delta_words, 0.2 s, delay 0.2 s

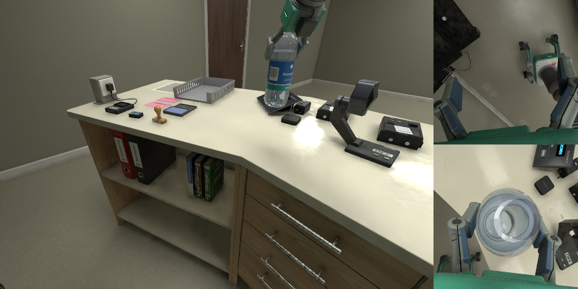R 176 59 582, -9 79 61, 99 0 14, 67. L -486 119 280, 0 100 0, 94 0 35, 116. Base. Head -21 30. Camera 358, 0 50 86, 100 0 0

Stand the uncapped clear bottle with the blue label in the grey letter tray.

R left 1 up 3 near 3 tipaway 0 close 7 L left 1 near 2 tipaway 0 B572523542 E501500
